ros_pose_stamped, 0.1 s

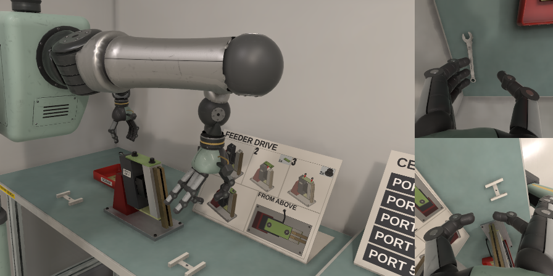R 332 -348 178, 0 0 -100, -97 26 0, 30, tips 0 -25 129, 23 99 132, 0 23 131, -23 102 129. L 595 427 112, 5 0 -100, -100 7 -5, 51, tips 0 35 145, 23 -34 147, 0 -34 147, -23 -34 147. Base. Camera -307 -938 598, 70 66 -28, 70 -71 6
right_pose: {position: {x: 0.3323, y: -0.3480, z: 0.1782}, orientation: {x: 0.607, y: -0.794, z: 0.000, w: 0.003}}
right_gripper: {position: 0.0302}
right_thumb: {thumb_x: 0.0000, thumb_y: -0.0251, thumb_z: 0.1290}
right_index: {index_x: 0.0230, index_y: 0.0994, index_z: 0.1320}
right_middle: {middle_x: 0.0000, middle_y: 0.0228, middle_z: 0.1308}
right_ring: {ring_x: -0.0230, ring_y: 0.1024, ring_z: 0.1294}
left_pose: {position: {x: 0.5947, y: 0.4272, z: 0.1118}, orientation: {x: -0.680, y: 0.732, z: -0.018, w: 0.020}}
left_gripper: {position: 0.0511}
left_thumb: {thumb_x: 0.0000, thumb_y: 0.0347, thumb_z: 0.1451}
left_index: {index_x: 0.0230, index_y: -0.0337, index_z: 0.1467}
left_middle: {middle_x: 0.0000, middle_y: -0.0341, middle_z: 0.1470}
left_ring: {ring_x: -0.0230, ring_y: -0.0342, ring_z: 0.1467}
base: {forward: 0.0000, left: 0.0000, turn_left: 0.000}

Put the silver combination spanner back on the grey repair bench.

right_pose: {position: {x: 0.3322, y: -0.3482, z: 0.1784}, orientation: {x: 0.607, y: -0.794, z: 0.000, w: 0.002}}
right_index: {index_x: 0.0230, index_y: 0.1030, index_z: 0.1285}
right_middle: {middle_x: 0.0000, middle_y: 0.0230, middle_z: 0.1308}
right_ring: {ring_x: -0.0230, ring_y: 0.1025, ring_z: 0.1296}
left_pose: {position: {x: 0.5647, y: 0.4138, z: 0.1300}, orientation: {x: -0.624, y: 0.781, z: -0.021, w: 0.015}}
left_gripper: {position: 0.0730}
left_thumb: {thumb_x: 0.0000, thumb_y: 0.0477, thumb_z: 0.1451}
left_index: {index_x: 0.0230, index_y: -0.0457, index_z: 0.1467}
left_middle: {middle_x: 0.0000, middle_y: -0.0461, middle_z: 0.1470}
left_ring: {ring_x: -0.0230, ring_y: -0.0462, ring_z: 0.1468}
base: {forward: -0.0001, left: 0.0000, turn_left: 0.000}
